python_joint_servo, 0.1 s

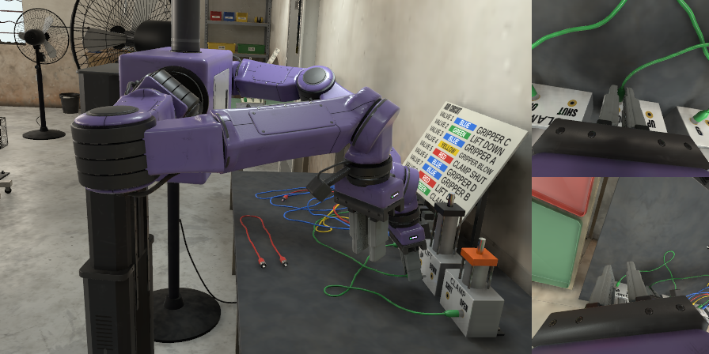R joints 143 91 41 122 -55 -100 18, 427 -360 213, 14 14 -98, -70 72 0, 23. L joints 94 -16 50 53 -61 -66 98, 570 -98 43, 28 4 -96, -16 99 0, 12. Torso joints 828. Base. Camera 305 -1079 541, -6 95 -30, 100 8 5
right.servo_j([2.504, 1.586, 0.716, 2.125, -0.956, -1.746, 0.310])
right.gripper.move(0.023)
left.servo_j([1.634, -0.287, 0.881, 0.931, -1.059, -1.156, 1.702])
left.gripper.move(0.012)
torso.move(0.828)
base.move(0.000, 0.000, 0.000)

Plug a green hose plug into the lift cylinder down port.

left.servo_j([1.632, -0.288, 0.883, 0.923, -1.057, -1.158, 1.697])
left.gripper.move(0.000)
